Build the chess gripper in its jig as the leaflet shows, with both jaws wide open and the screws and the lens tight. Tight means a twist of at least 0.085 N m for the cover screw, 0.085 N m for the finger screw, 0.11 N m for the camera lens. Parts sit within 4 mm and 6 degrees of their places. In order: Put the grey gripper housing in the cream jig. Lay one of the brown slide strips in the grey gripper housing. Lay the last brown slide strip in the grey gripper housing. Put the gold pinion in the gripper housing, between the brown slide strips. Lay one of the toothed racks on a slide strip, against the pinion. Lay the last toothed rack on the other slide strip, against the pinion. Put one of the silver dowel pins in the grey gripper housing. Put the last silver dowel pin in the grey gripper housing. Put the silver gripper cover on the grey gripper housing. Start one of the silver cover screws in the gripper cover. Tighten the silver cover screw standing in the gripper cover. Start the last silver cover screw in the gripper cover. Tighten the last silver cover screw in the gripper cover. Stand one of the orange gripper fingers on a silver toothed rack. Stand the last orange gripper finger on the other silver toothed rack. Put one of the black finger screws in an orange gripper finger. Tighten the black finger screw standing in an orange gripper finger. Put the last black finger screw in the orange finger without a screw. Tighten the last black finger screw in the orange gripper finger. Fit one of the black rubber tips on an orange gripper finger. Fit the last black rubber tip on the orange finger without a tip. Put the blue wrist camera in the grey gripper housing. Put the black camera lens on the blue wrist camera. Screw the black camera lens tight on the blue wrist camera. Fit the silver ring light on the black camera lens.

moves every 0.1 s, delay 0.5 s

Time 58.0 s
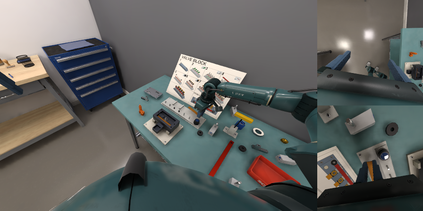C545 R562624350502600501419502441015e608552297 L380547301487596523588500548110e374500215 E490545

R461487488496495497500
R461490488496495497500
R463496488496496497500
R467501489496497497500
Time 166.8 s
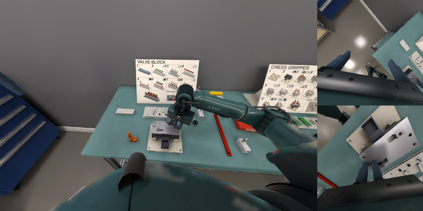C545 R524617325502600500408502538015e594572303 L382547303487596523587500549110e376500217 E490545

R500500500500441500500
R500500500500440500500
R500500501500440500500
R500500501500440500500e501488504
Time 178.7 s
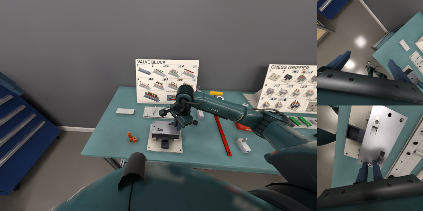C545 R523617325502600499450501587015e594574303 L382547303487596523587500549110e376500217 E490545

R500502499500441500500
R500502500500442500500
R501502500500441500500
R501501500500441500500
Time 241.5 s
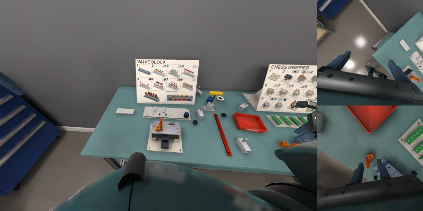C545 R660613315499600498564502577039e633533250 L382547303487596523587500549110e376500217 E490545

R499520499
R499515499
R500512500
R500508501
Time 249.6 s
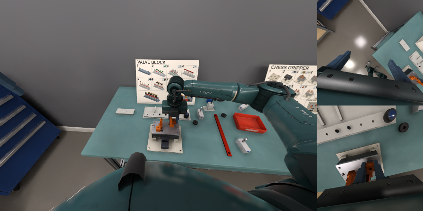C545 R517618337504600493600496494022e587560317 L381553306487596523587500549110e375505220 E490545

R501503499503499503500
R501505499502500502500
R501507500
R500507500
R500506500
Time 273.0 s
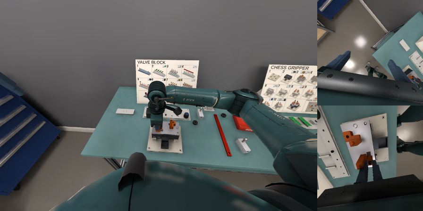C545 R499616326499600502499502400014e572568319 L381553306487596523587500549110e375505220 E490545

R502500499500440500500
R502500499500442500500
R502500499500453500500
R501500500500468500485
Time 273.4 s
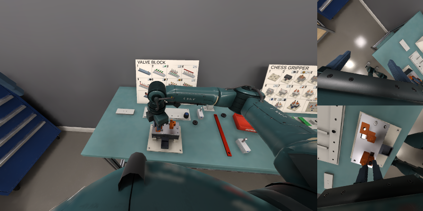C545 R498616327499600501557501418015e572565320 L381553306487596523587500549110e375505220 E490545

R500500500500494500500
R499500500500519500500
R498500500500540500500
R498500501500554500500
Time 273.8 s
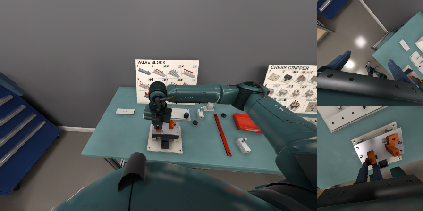C545 R497616326498600500600502490015e573562321 L381553306487596523587500549110e375505220 E490545

R498500501500559500500
R498500502500560500500
R498500502500559501500
R499500502500557501500
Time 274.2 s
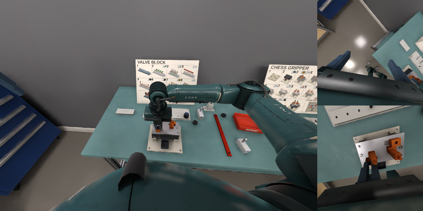C545 R497616326498600500599502488008e573561321 L381553306487596523587500549110e375505220 E490545

R499500502501548501500
R499500502501532500514
R499500501500506500507
R500501500500481500500
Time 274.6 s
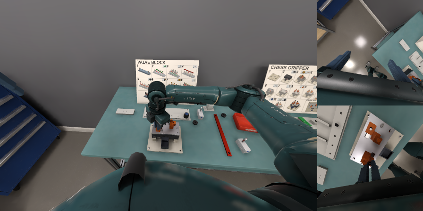C545 R498616327499600501554501416008e572564320 L381553306487596523587500549110e375505220 E490545

R500500499500460500500
R501500498500446500500
R501500498500441500500
R501500498500441501500
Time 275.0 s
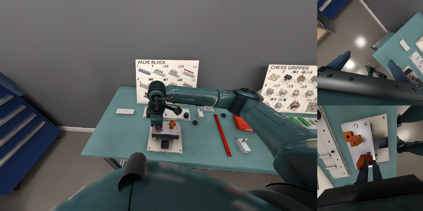C545 R499616327499600501498501400016e572567320 L381553306487596523587500549110e375505220 E490545

R501500499500441500500
R501500499500442500500
R501500499500452500500
R501500500500468500485
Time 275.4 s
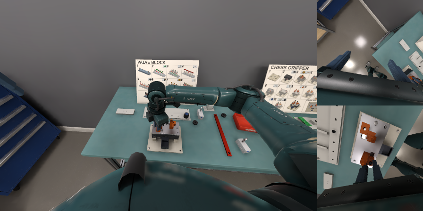C545 R498616327499600501558501419015e572565320 L381553306487596523587500549110e375505220 E490545

R501500500500494500500
R500500500500519500500
R498500500500540500500
R498500501500554500500
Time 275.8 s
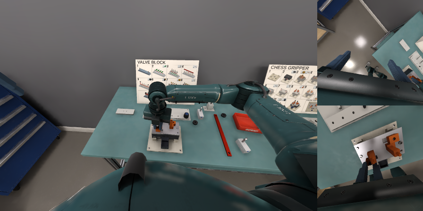C545 R497616327498600500598502482015e573561321 L381553306487596523587500549110e375505220 E490545

R498500501500559500500
R498500501500560500500e498513497
R498500502500560501500
R498500502500558501500
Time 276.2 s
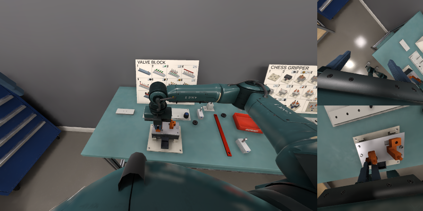C545 R497616326498600500600502495009e573561321 L381553306487596523587500549110e375505220 E490545

R499500502500548500500
R499500501500534500500
R499500501501518501500
R499500501501506501500
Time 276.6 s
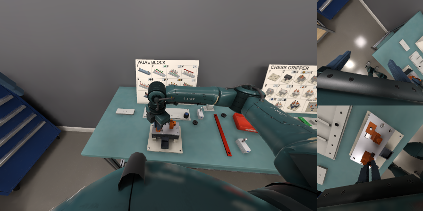C545 R498616327499600501554501416009e572565320 L381553306487596523587500549110e375505220 E490545

hold
hold
R499500500500487500515
R499500500500473500506
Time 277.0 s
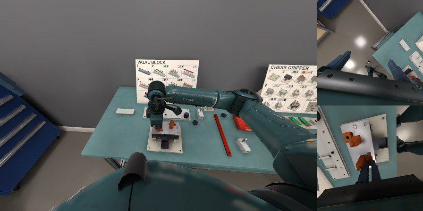C545 R499616326500600501495501400009e571568319 L381553306487596523587500549110e375505220 E490545

R499500499500457501500
R500500498500446501500
R501500499500441500500
R502500499500440500500
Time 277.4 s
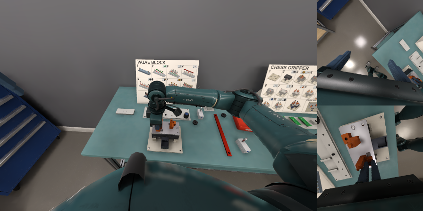C545 R499616327500600501494501400009e572569319 L381553306487596523587500549110e375505220 E490545

R502500499500441500500
R502500499500442500500
R501500499500452500500
R501500500500467500485
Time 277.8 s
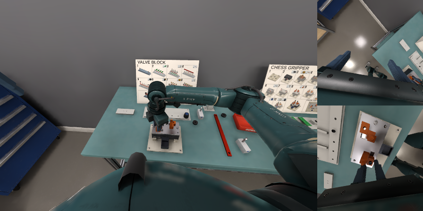C545 R498616327498600501558501418024e572566320 L381553306487596523587500549110e375505220 E490545

R500500500500494500500
R499500500500520500500
R499500501500541500500
R498500501500553500500
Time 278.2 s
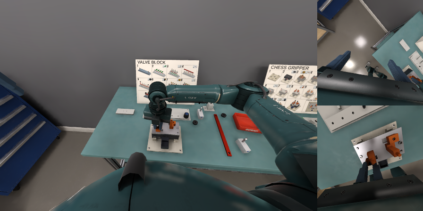C545 R497616327498600499600502490015e573562321 L381553306487596523587500549110e375505220 E490545

R498500501500559500500
R498500502500560500500
R498500502500560500500
R499500502501558500500
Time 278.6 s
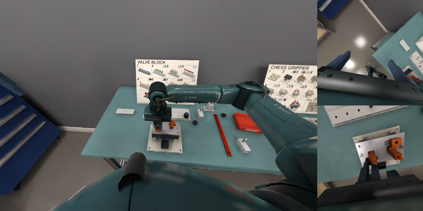C545 R497616326498600499599501487009e573561321 L381553306487596523587500549110e375505220 E490545

R499500502501548501500
R499500501501532501515
R499500501500506500506
R500500500500481500500
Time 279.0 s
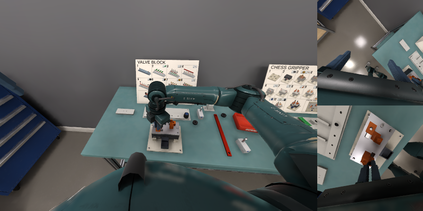C545 R498616327499600500554501416009e572565320 L381553306487596523587500549110e375505220 E490545

R500500498500459500500
R501500497500446500500
R501500498500441500500
R502500499500440500500
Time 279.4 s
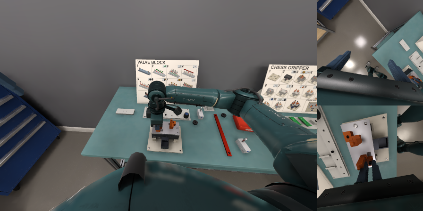C545 R499616327499600502499501400012e572568320 L381553306487596523587500549110e375505220 E490545

R502500499500440500500
R502500499500442500500
R501500499500452500500
R501500500499468500485
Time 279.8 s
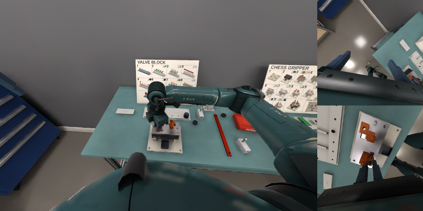C545 R498616327499600501558501418015e572565320 L381553306487596523587500549110e375505220 E490545

R500500500499494500500
R499500501500520500500
R499500501500541500500
R498500501500553500500
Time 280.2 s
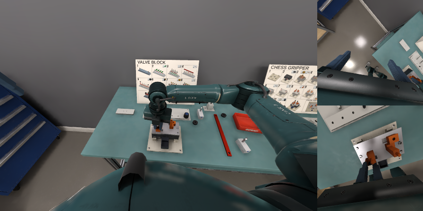C545 R497616326499600500600501491015e573561321 L381553306487596523587500549110e375505220 E490545

R498500501501558500500
R498500502501560500500
R498500502500561500500
R498500502500558500500
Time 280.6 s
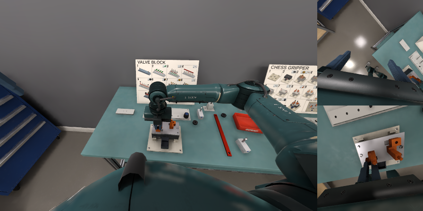C545 R497616326499600499599501487009e573561321 L381553306487596523587500549110e375505220 E490545

R499500502501548500500e499510497
R499500502501532501515
R499500501501506501507
R499500500501480500500
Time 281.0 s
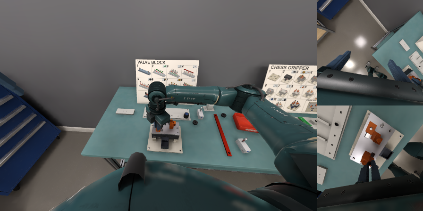C545 R498616327499600500555501416008e572564321 L381553306487596523587500549110e375505220 E490545

R500500498500459500500
R501500498500446500500
R502500498500441500500
R502500499500440500500
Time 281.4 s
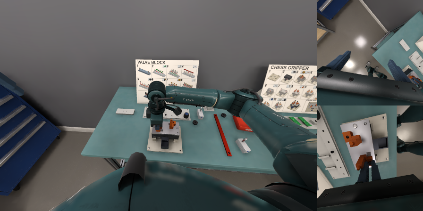C545 R499616327499600501498501400014e572568319 L381553306487596523587500549110e375505220 E490545

R502500499500440500500
R501500499500443500500
R501500499499453500500
R501499500499468500485
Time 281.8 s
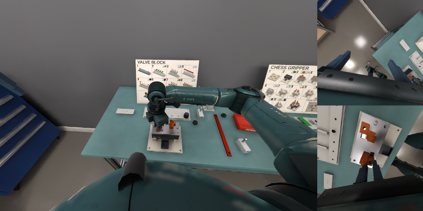C545 R498616327499600501558502418016e572566320 L381553306487596523587500549110e375505220 E490545

R500499500500494500500
R500500500500519500500
R499500500500540500500
R498500500500554500500
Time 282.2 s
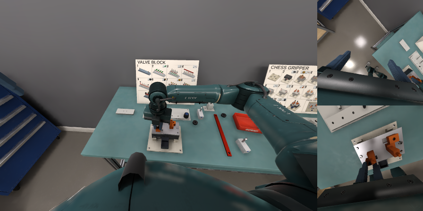C545 R497616326498600500600502490016e573562321 L381553306487596523587500549110e375505220 E490545

R498500501500559500500
R498500501500560500500
R498500502500560500500
R498500502500558500500
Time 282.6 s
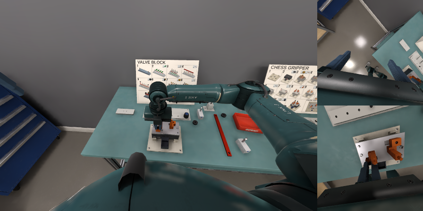C545 R497616326498600499600502496009e573561321 L381553306487596523587500549110e375505220 E490545

R499500502500547500500
R499500502500534500500
R499500501501519501500
R499500501501507501500
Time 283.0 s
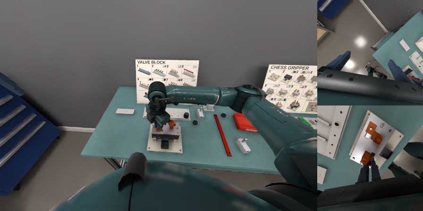C545 R498616327499600501554501416009e572564320 L381553306487596523587500549110e375505220 E490545

hold
hold
R499500500500487500515
R499500500500472500506
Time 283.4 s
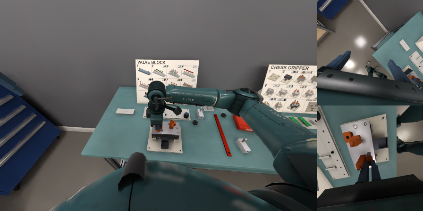C545 R499616327500600501498501400009e571567320 L381553306487596523587500549110e375505220 E490545

R500500499500457501500
R501500498500446501500
R501500498500441500500
R501500499500440500500
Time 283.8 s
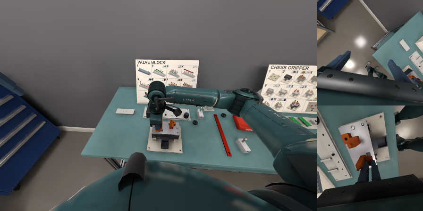C545 R499616327500600501494501400009e572568320 L381553306487596523587500549110e375505220 E490545

R501500499500441500500
R502500499500442500500
R502500499500452500500
R501500500500468500485
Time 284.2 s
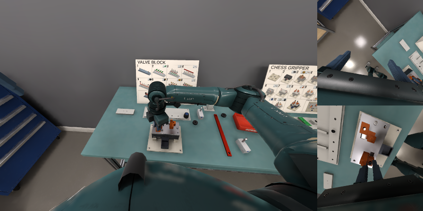C545 R498616327498600501558502419015e572565320 L381553306487596523587500549110e375505220 E490545

R500500500500494500500
R500500500500519500500
R499500500500541500500
R498500501500554500500
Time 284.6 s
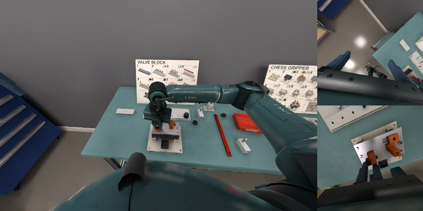C545 R497616327498600499598501482015e573561321 L381553306487596523587500549110e375505220 E490545

R498501501500559500500
R498501501500560500500
R498501502500559500500
R498501502500557500500
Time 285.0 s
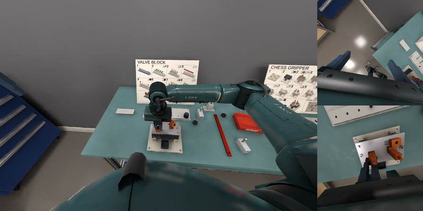C545 R497616326498600499599502488008e573561321 L381553306487596523587500549110e375505220 E490545

R498501502501548501500e499513496
R498501501501533501514
R499501500500506501507
R500501500500481500500
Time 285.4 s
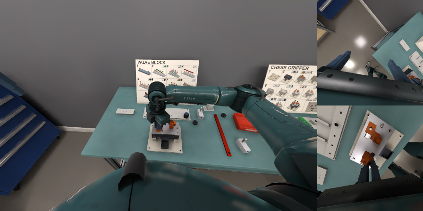C545 R498616327499600501554501416008e572564321 L381553306487596523587500549110e375505220 E490545

R501500499500459500500
R501499498500446500500
R501499499500441500500
R501500499500440500500
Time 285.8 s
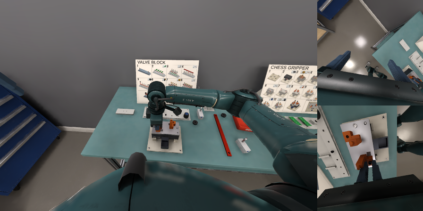C545 R499616327499600502499502400013e571568319 L381553306487596523587500549110e375505220 E490545

R502500499500441500500
R502500499500442500500
R501500500500452500500
R501500500500468500485
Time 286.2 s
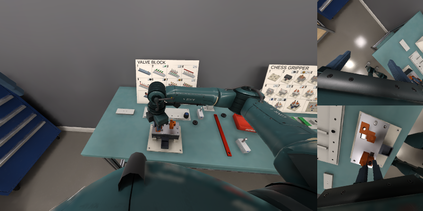C545 R498616327499600501548501412015e572566320 L381553306487596523587500549110e375505220 E490545

R500500500500494500500
R500500500500519500500
R498500500500541500500
R498500501500554500500
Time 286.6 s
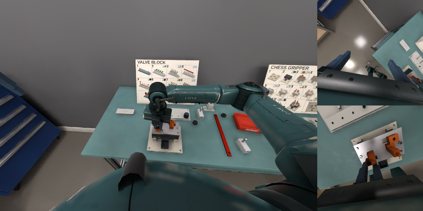C545 R497616326498600500600501491015e573562321 L381553306487596523587500549110e375505220 E490545

R497500501500559500500
R497500501500559501500
R497500501500559501500
R498500502500558501500
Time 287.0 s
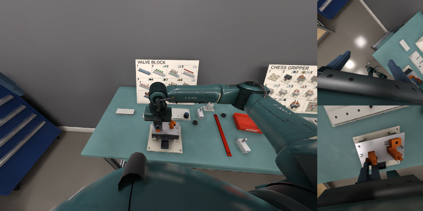C545 R497616327498600500599502487009e573561321 L381553306487596523587500549110e375505220 E490545

R498500501500548501500
R498500501501532501514
R498500500501506501506
R500500500500481500500
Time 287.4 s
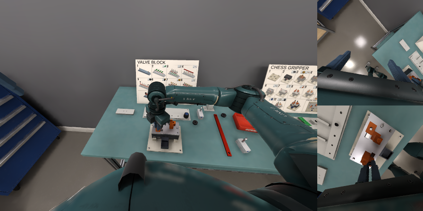C545 R498616327499600501554501416009e572565320 L381553306487596523587500549110e375505220 E490545

R501500499500459500500
R501500499500446500500
R501500498500441500500
R501499498500440500500
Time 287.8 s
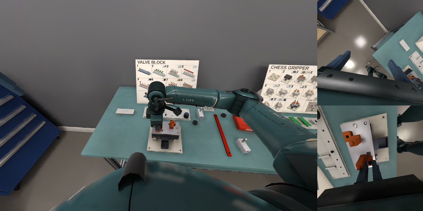C545 R498616326499600502498502400017e571568319 L381553306487596523587500549110e375505220 E490545

R502500499500440500500
R502500500500442500500
R502500499500453500500
R501500499500468500485
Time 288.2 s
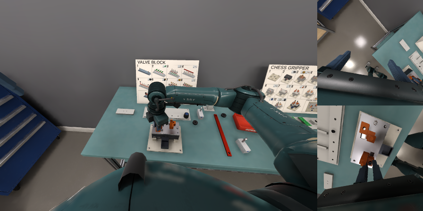C545 R498616327498600501558502418015e572565320 L381553306487596523587500549110e375505220 E490545

R500500500500494499500
R500500500500519499500
R499500501500540500500
R498501501500553501500
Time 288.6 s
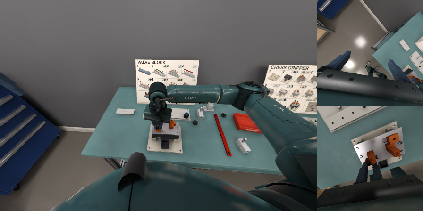C545 R497616326498600500600502490015e573562321 L381553306487596523587500549110e375505220 E490545

R498501501500559500500
R498500501500560500500
R498500501500560500500
R498500501500558501500
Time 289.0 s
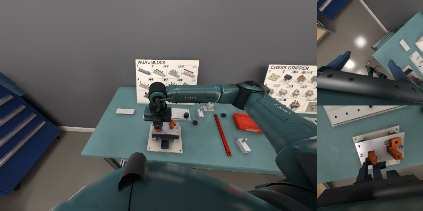C545 R497616326499600500599501488015e573561321 L381553306487596523587500549110e375505220 E490545

R499500501500547501500
R499500501500534500500
R499500501500519500500
hold
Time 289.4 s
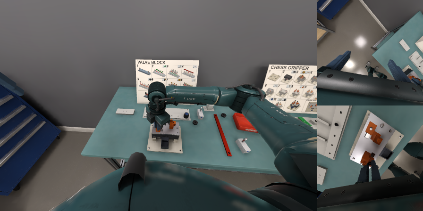C545 R498616327499600501554501416009e572564320 L381553306487596523587500549110e375505220 E490545

hold
hold
R499500500500487501515
R499501500500473501506
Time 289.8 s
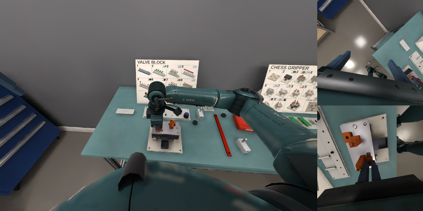C545 R499616326500600501495501400009e572567320 L381553306487596523587500549110e375505220 E490545

R500501499500457500500
R501500498501446500500
R501500498500441500500
R501500499500440500500
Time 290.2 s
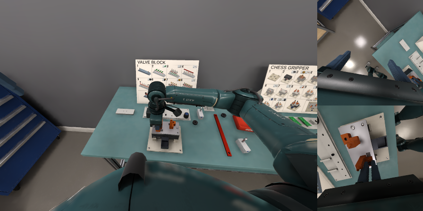C545 R499616326500600501494501400009e572568320 L381553306487596523587500549110e375505220 E490545

R501500500500440500500
R502499500500442500500
R501499500500453500500
R501500500500468500485
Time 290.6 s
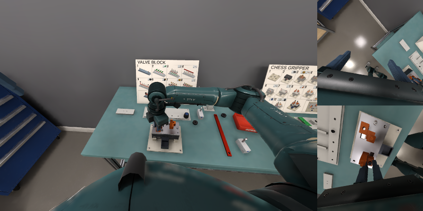C545 R498617327498600501558502418015e572565320 L381553306487596523587500549110e375505220 E490545

R500500500500494500500
R499500500500519500500
R498500500500540500500
R498500500500554500500
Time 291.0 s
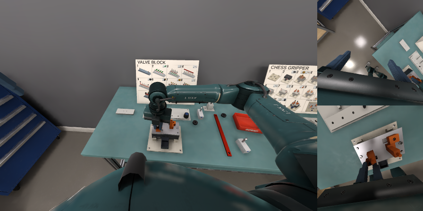C545 R497617327498600500598502482015e573561321 L381553306487596523587500549110e375505220 E490545

R497500501500559500500
R497500501500559501500
R498500501500560501500
R498500501500558501500
